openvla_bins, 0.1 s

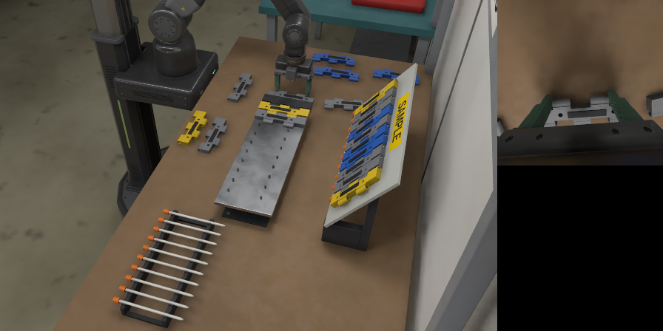R 143 -240 1652, 1 71 70, 95 21 -22, 88. Base. Camera 1009, -1 -71 -70

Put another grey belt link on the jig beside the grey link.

128 121 118 128 128 128 177 128 128 128
